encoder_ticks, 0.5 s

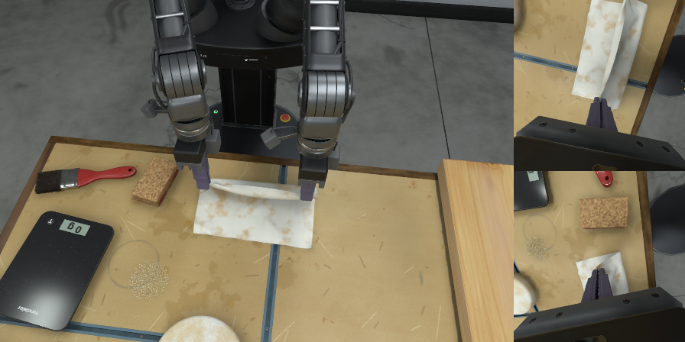R joints -36 58 -26 57 3 68 109, 641 22 970, 12 5 -99, -99 0 -12, 2. L joints -20 46 -32 66 3 68 -95, 642 234 970, 6 1 -100, -100 0 -6, 2. Torso joints 552. Camera 1075 187 1679, -55 -7 -83, -12 99 0
1635,2703,1754,2700,2084,2819,3290,2,1826,2568,1680,2796,2078,2823,968,2,552

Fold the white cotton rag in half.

1696,2811,1764,2540,2095,2833,3277,0,1885,2662,1705,2668,2098,2820,961,0,552
